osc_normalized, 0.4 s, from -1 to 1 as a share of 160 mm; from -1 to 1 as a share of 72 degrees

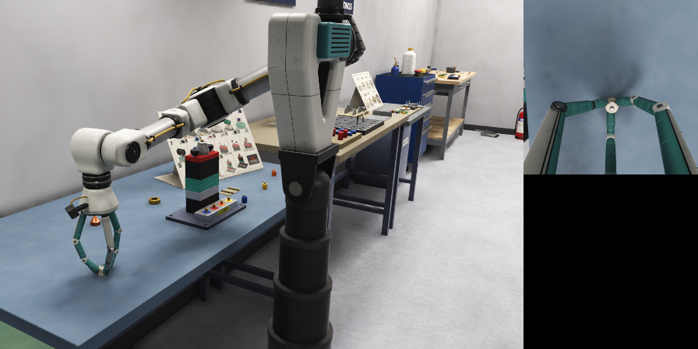R 400 250 16, 0 0 -100, 92 -38 0, 16, tips 0 -12 199, 13 8 200, -13 8 199. Base. Camera -382 926 548, 46 -84 -29, -87 -49 3

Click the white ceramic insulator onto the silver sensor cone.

[0.008, -0.095, 0.172, 0.000, 0.001, 0.047, 0.99, 0.000, 0.000, 0.000, 0.000, 0.000, 0.000, 0.000, 0.000, 0.000, 0.000, 0.000, 0.000]
